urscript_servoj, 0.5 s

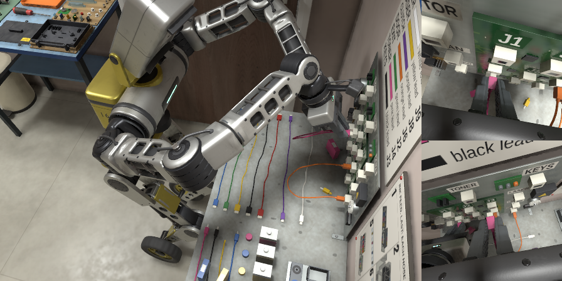R joints 121 16 -94 74 -91 82 -125, 576 -46 281, 57 4 -82, 7 -100 0, 12. L joints 118 17 -116 83 -94 64 -108, 599 71 145, 57 4 -82, 7 -100 0, 13. Torso joints 330. Base. Camera 491 -594 939, -25 54 -81, 94 32 -8
servoj([2.1090, 0.2848, -1.6434, 1.2939, -1.5926, 1.4292, -2.1843]) # right
rq_move(226) # right
servoj([2.0645, 0.2909, -2.0168, 1.4409, -1.6428, 1.1216, -1.8890]) # left
rq_move(226) # left
set_torso([0.330])
set_base([0.000, 0.000, 0.0000])

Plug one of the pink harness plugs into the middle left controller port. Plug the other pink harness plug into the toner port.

servoj([2.1056, 0.2828, -1.6441, 1.2869, -1.5923, 1.4274, -2.1889]) # right
rq_move(255) # right
servoj([2.0377, 0.2672, -2.0125, 1.3617, -1.6336, 1.1134, -1.9403]) # left
rq_move(255) # left
